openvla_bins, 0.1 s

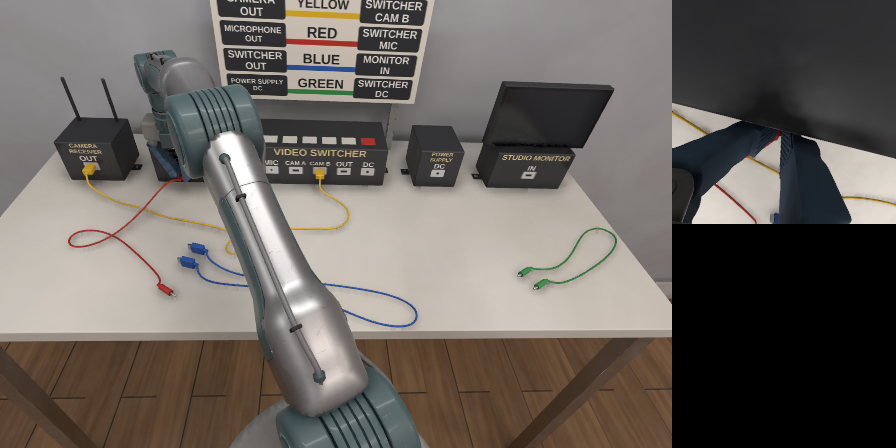R -364 -119 968, -5 73 68, 100 3 5, 7. Base. Camera 637, 5 -73 -68

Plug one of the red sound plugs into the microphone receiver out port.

128 128 128 128 128 128 16 128 128 128
